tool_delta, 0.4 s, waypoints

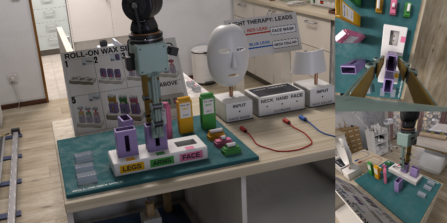R -77 488 1269, 0 100 -1, 27 0 -96, 52. Camera 609, -3 33 94, 100 8 0

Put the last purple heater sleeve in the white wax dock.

R500500484500500500500
